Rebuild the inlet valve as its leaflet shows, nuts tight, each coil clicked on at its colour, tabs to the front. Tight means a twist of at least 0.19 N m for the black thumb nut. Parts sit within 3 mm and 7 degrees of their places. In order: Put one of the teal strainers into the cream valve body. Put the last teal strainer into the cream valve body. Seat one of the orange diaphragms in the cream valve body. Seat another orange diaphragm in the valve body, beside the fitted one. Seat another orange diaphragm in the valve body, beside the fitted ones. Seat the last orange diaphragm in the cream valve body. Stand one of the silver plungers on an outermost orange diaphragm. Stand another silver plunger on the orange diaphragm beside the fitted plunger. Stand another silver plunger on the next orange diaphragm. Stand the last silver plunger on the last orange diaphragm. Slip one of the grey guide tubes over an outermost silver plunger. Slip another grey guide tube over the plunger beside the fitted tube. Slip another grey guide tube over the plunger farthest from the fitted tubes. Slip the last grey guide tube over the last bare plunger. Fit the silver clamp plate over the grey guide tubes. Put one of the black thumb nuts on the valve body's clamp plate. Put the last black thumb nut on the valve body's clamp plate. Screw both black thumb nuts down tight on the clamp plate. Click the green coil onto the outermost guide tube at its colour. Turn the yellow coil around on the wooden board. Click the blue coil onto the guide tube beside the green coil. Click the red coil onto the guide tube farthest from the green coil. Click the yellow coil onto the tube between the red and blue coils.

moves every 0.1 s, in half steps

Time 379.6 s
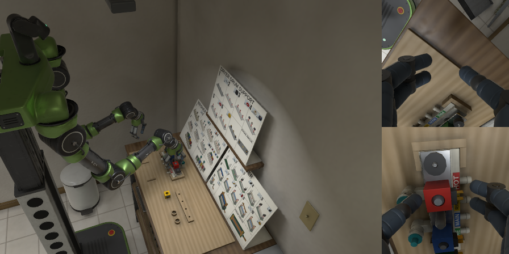C540 R484816539497600496408495460057t500463645i512537646m488537647e415762467 L428806589500600499555501584033t500525645i512476647m488476647e343769537

R500448498 L504498488500496500500
R500430492500502500500 L510498474500492500500t500504501i500496500m500496500
R500424468500508500500 L523500448500486500500t500508501i500492500m500492500
R501432438500514500500 L535500426500482500500t500507500
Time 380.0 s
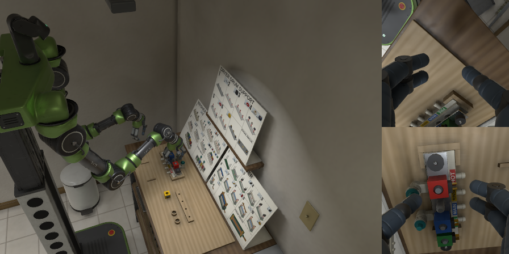C540 R484805536497600497407496462057t500463645i512537646m488537647e415762466 L431807583500600499550501587042t500530646i512471647m488471647e343769537

R499448404502520500500 L545500405500476500500
R497464382502524500500 L551498391500472500500
R496476370500526498500 L553498383500470500500t500501500
R496482366500526498500 L555498383500470500500
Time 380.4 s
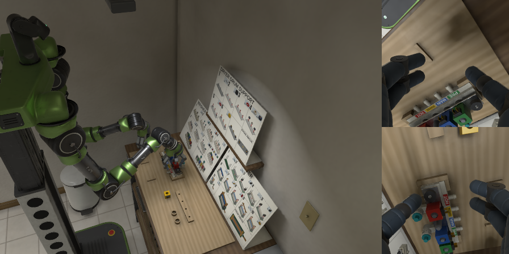C540 R484799516497600499403497476057t500463645i512537646m488537647e410766456 L440807565500600500535500594048t500533646i512468647m488468647e349769540

R496488366500526498500 L555500385498470500500
R498492366500526500500 L555502387498470500500
R496496366498528500500 L555502387498468500500
R496496366498528498500 L557500387498468500500
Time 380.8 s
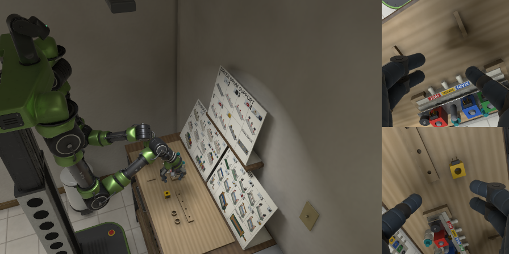C540 R484797492497600500400497492057t500463645i512537646m488537647e402768445 L450807544500600500516500599048t500533646i512468647m488468647e362768539

R494496368498528498500 L557498385498470500500
R492496368500526498500 L555498385498470500500
R494496368500526498500 L555500385496474496500
R496498368498526498500 L555504387496478490500
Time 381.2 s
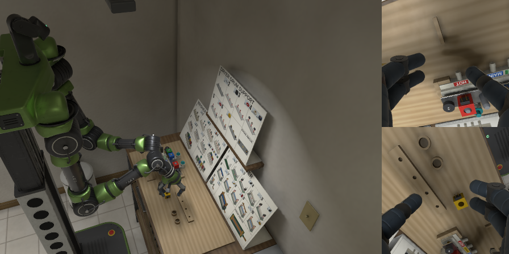C540 R483797469499600501400499509057t500463645i512537646m488537647e393769438 L461807524502600499499501600048t500533646i512468647m488468647e377765532

R496496370498528498500 L555510389494480488500
R495494374498528498500 L555518391492480488500
R495496386498524498500 L555524397492476492500
R497502404498520498500 L551534403494472498500
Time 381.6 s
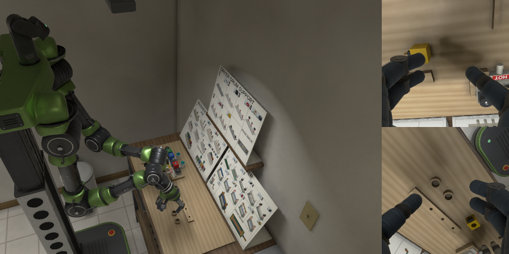C540 R483796447500600501403499525057t500463645i512537646m488537647e386769437 L472811505508600496485505599048t500533646i512468647m488468647e388759524

R499512436 L541546418498470508500
R498520466498506500500 L529554438502472516500
R498516488 L514548464502480514500
L504538486
